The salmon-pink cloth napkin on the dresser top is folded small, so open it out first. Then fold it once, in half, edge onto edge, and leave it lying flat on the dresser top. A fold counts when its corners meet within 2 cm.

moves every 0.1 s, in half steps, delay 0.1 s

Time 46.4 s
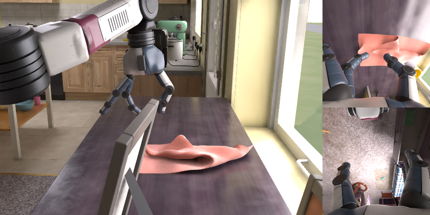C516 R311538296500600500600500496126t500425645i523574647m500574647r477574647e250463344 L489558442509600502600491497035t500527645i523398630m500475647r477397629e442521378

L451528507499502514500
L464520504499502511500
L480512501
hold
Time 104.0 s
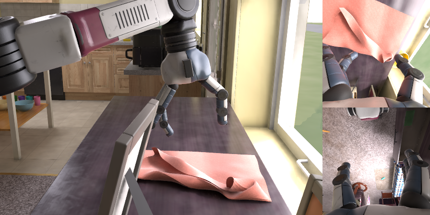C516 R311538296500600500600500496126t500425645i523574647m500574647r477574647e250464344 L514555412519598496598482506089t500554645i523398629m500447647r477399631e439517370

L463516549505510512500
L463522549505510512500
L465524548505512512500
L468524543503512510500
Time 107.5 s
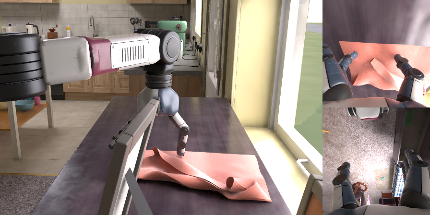C516 R311538296500600500600500496126t500425645i523574647m500574647r477574647e250463344 L496578434499600500600501490089t500554645i523398629m500447647r477399631e442521377

L500506500
L500508500
L500500500
hold
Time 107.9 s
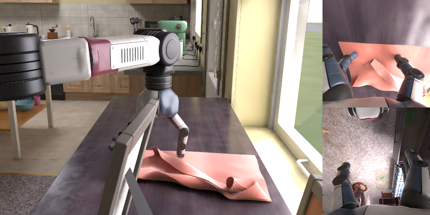C516 R311538296500600500600500496126t500425645i523574647m500574647r477574647e250463344 L496579434499600500600501490090t500555645i523398629m500447646r477399631e442521377

hold
hold
hold
hold
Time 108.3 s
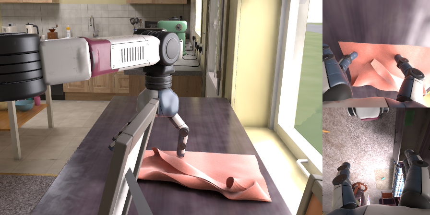C516 R311538296500600500600500496126t500425645i523574647m500574647r477574647e250463344 L496579434499600500600501490090t500555645i523398629m500447646r477399631e442521377

hold
L500502500
L501504502
L500504503
L498506504
L495506507
L492506512
L487506522500498500500
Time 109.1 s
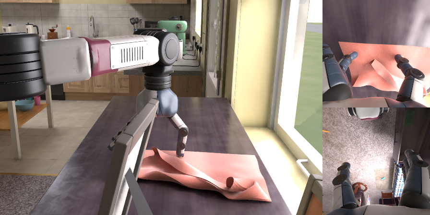C516 R311538296500600500600500496126t500425645i523574647m500574647r477574647e250463344 L496579435499600500599501490090t500555645i523398629m500447646r477399631e442521377

L482506528
L479506531500498500500
L477506532m500499501
L477506532501498502500
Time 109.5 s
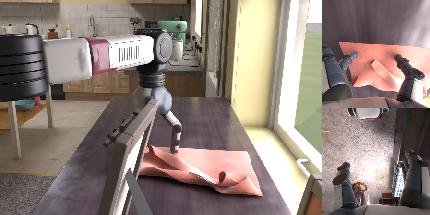C516 R311538296500600500600500496126t500425645i523574647m500574647r477574647e250463344 L492579440499600500600501491090t500555645i523398629m500448646r477399631e442522379

L477506532
L476506533500498500500
L476506533
L477506535500498500500
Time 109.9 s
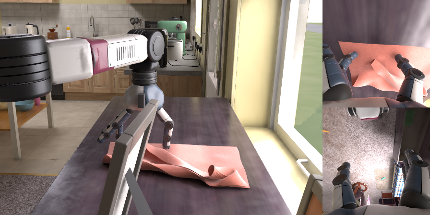C516 R311538296500600500600500496126t500425645i523574647m500574647r477574647e250463344 L487579447499600500600501492091t500555645i523398629m500447647r477399631e442522381

L477506535t500498500
L477506535500498500500
L477506532500496500500
L477506532
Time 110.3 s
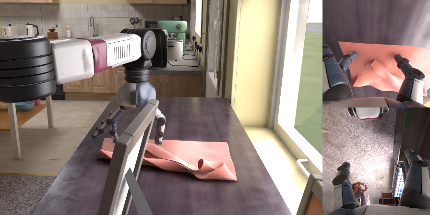C516 R311538296500600500600500496126t500425645i523574647m500574647r477574647e250463344 L483579453499600500600501493090t500555645i523398629m500447647r477399631e443523385

L477506532
L480506530
L484506524500498500500t500499501
L487506519
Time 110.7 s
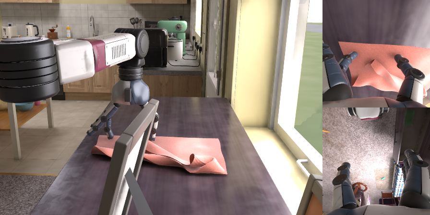C516 R311538296500600500600500496126t500425645i523574647m500574647r477574647e250463344 L478579459499600500600501495090t500554645i523398629m500447647r477399631e443524388

L490506513
L495506510
hold
hold
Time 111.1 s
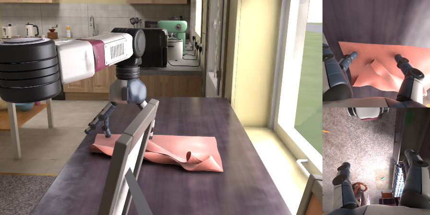C516 R311538296500600500600500496126t500425645i523574647m500574647r477574647e250463344 L477579461499600500600501495091t500555645i523398629m500447647r477399631e444525390

L501500502
hold
L498498501
Lt500499500
Lt500497500m500503500r500498498
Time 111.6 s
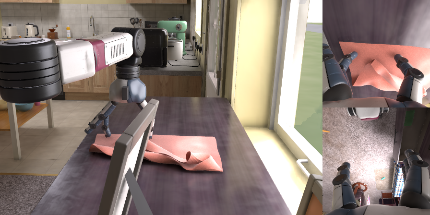C516 R311538296500600500600500496126t500425645i523574647m500574647r477574647e250463344 L477578461499600500600501495090t500554645i523398629m500446647r477399631e444525390

Lt500494500i500503502m500509500r500501501
Lt500499500i500500499m500501500r500498498
L500498500t500499500i500499499m500502500
L500494500t500492499m500508499
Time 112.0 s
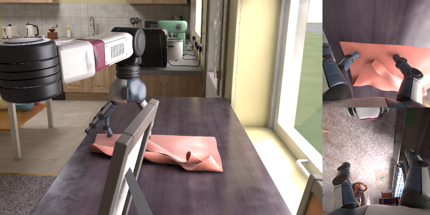C516 R311538296500600500600500496126t500425645i523574647m500574647r477574647e250463344 L477578461499600500600501495083t500551645i523400631m500451647r477400632e444525390

L500488500t500491499m500511499
L500486497500494500500t500490500m500511500
L500486494499486498500t500493500m500512500
L502490493500482497500t500494500m500505500
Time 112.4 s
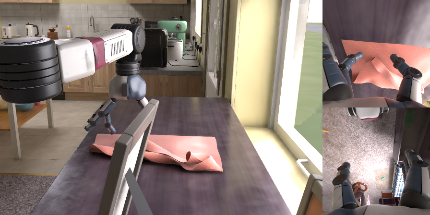C516 R311538296500600500600500496126t500425645i523574647m500574647r477574647e250463344 L477576461499600500600501498064t500543645i523397629m500461647r477400632e444525390

L502496493502480499500t500491500m500505500
L501498492500478500500t500499500m500503500
L501500492500478500500t500494499i500503503m500513498r500499499
L500500494500480500500t500498500i500501500m500501500r500497497
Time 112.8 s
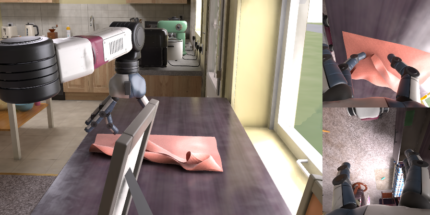C516 R311538296500600500600500496126t500425645i523574647m500574647r477574647e250463344 L477575459500600500599500513052t500537645i523397629m500468647r477400632e443524388

L500500494500480500500t500491499i500502502m500509498r500498498
L501502492500478500500t500497500i500499499m500496501r500496496
L501502492500478500500i500496497r500497498
L501502492500478500500i500497497
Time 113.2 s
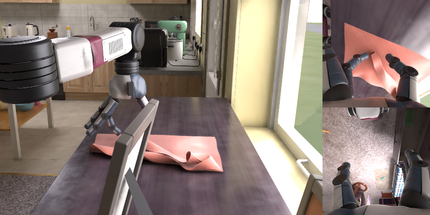C516 R311538296500600500600500496126t500425645i523574647m500574647r477574647e250463344 L477575458500600500596500529041t500532645i523400631m500473646r477401633e443524386

L499502493500480500500r500496496
L499502493500482500500r500498498
L500502494500486500500
L500502497500488500500
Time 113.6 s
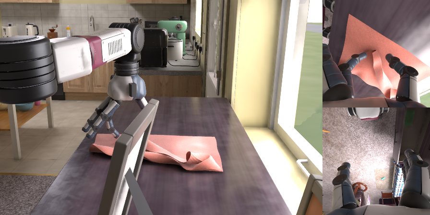C516 R311538296500600500600500496126t500425645i523574647m500574647r477574647e250463344 L477575456500600500591500542045t500532645i523397629m500470647r477398630e443524385

L500502497500492500500
L499500498500496500500
hold
hold
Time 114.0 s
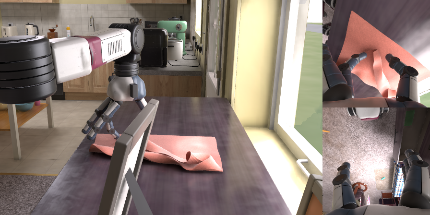C516 R311538296500600500600500496126t500425645i523574647m500574647r477574647e250463344 L477576456500600500589500547045t500532645i523397629m500470647r477398629e443523384

hold
L504504499t500496500m500505500
L507506496
L507506496t500496500m500505500
L506504498t500496500m500505500
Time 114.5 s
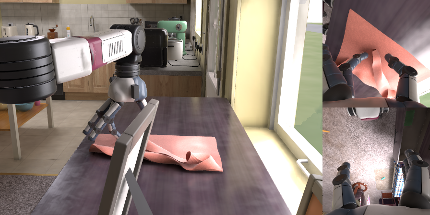C516 R311538296500600500600500496126t500425645i523574647m500574647r477574647e250463344 L478576455500600500589500546038t500529645i523397629m500473647r477398629e443523384

Lt500496500m500505500
Lt500496500m500505500
Lt500496500m500505500
Lt500496500m500505500
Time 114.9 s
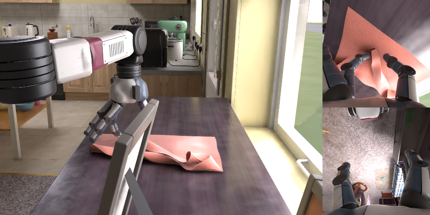C516 R311538296500600500600500496126t500425645i523574647m500574647r477574647e250463344 L479577455500600500589500546029t500525645i523397629m500479647r477398629e443523384

Lt500496500m500505500
Lt500496500m500505500
Lt500496500m500505500
Lt500496500m500505500
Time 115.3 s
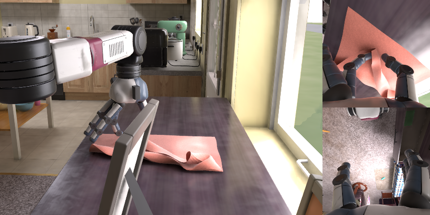C516 R311538296500600500600500496126t500425645i523574647m500574647r477574647e250463344 L479577455500600500589500546019t500521645i523397629m500484647r477398629e443523384

Lt500496500m500505500
Lt500496500m500505500
Lt500496500m500505500
Lt500496501m500505500
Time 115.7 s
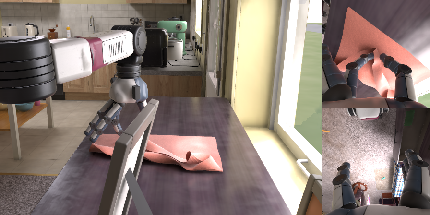C516 R311538296500600500600500496126t500425645i523574647m500574647r477574647e250463344 L479577455500600500589500546009t500517645i523397629m500490647r477398629e443523384

Lt500496501m500505500
Lt500495500m500506500
Lt500494500m500506500
Lt500494500
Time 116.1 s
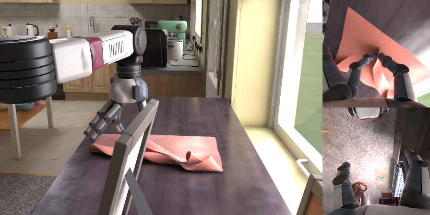C516 R311538296500600500600500496126t500425645i523574647m500574647r477574647e250463344 L479577455500600500589500546000t500513645i523397629m500495647r477398629e443523384

Lt500493499m500505499
Lt500495498m500508497
Lt500489495i500504504m500518492r500504503
Lt500483492i500506505m500525486r500506505
Lt500481491i500506505m500527484r500506505
Li500506505r500506505
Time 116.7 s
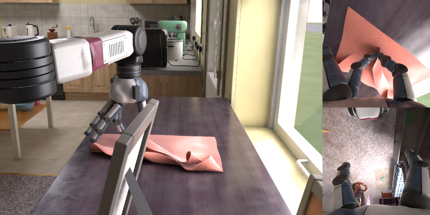C516 R311538296500600500600500496126t500425645i523574647m500574647r477574647e250463344 L479577455500600500589500546000t500512646i523400631m500496648r477401632e443523384

Li500506505r500506505
Li500507505r500507505
Li500506504r500507504
Lr500506504
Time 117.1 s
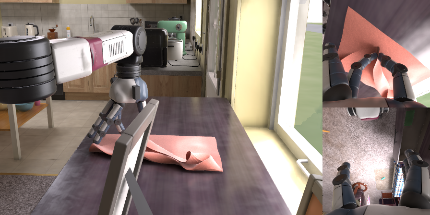C516 R311538296500600500600500496126t500425645i523574647m500574647r477574647e250463344 L479577455500600500589500546000t500511646i523407637m500497648r477408638e443523384

L500502500i500505503r500507504
Li500505503r500507504
Li500505503r500504502
Li500504502r500503502
